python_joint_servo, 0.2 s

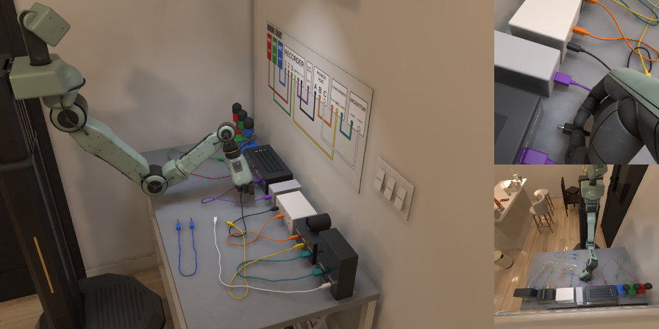R joints 5 32 94 -19 -113 92, 702 -95 840, 33 30 -90, -13 -93 -36, 0, tips 21 42 128, 25 68 131, 8 54 76, -13 51 67. Torso joints 521. Base. Camera 211 -1566 1894, 26 81 -52, 95 -32 -1
arm.servo_j([0.083, 0.561, 1.648, -0.334, -1.965, 1.602])
arm.gripper.move(0.000)
arm.move_thumb(0.021, 0.042, 0.128)
arm.move_index(0.025, 0.068, 0.131)
arm.move_middle(0.008, 0.054, 0.076)
arm.move_ring(-0.013, 0.051, 0.067)
torso.move(0.521)
base.move(0.000, 0.000, 0.000)

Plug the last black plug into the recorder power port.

arm.servo_j([0.079, 0.572, 1.600, -0.330, -1.935, 1.624])
arm.move_thumb(0.024, 0.059, 0.119)
arm.move_index(0.027, 0.052, 0.122)
